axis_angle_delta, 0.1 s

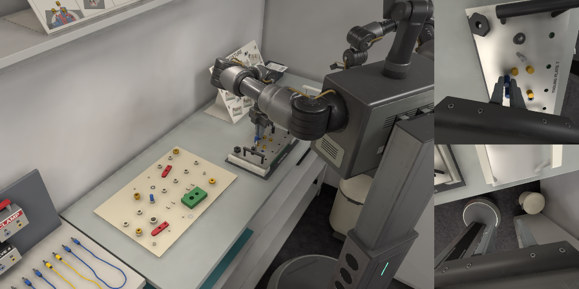R 428 -252 200, 0 0 -100, 50 -87 0, 44. L 509 123 76, 0 0 -100, -98 -17 0, 13. Base. Camera -552 832 1043, 70 -33 -63, -43 -90 0

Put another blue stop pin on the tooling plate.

right position: 0.0 0.0 0.0
left position: -0.1 0.0 -0.1; gripper: 2.8
base: 0.0 0.0 0.0
